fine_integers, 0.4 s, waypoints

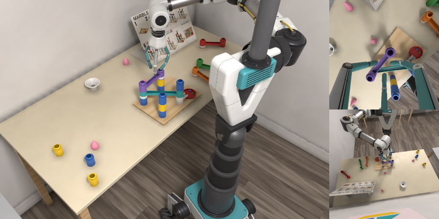R 510 60 950, 7 4 -100, -91 -41 -8, 42, tips 0 -29 199, 23 14 199, -23 14 199. Base. Camera -527 632 1873, 60 -36 -71, -51 -86 0
51024,6028,95012,-25785,16659,-558,4201,0,-2877,19915,2287,1412,19875,-2263,1391,19874,0,0,0

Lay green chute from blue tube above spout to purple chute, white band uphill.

52745,-7058,93863,-29774,8930,-506,4279,0,-2933,19906,2386,1413,19910,-2348,1416,19905,2,0,2
